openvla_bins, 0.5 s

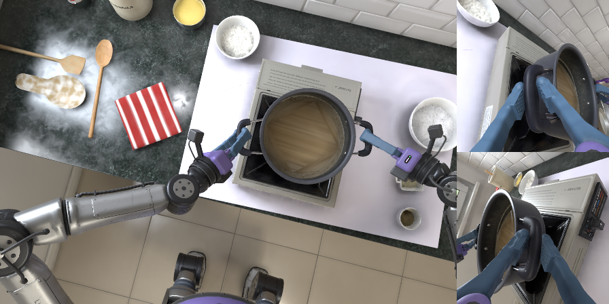R 331 -34 852, -68 -52 52, 55 12 83, 12. L 30 -38 851, 61 -60 52, 59 -9 -80, 13. Camera 1048, 0 -10 -99

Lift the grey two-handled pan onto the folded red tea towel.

128 127 119 128 128 128 1 128 128 119 128 128 128 0
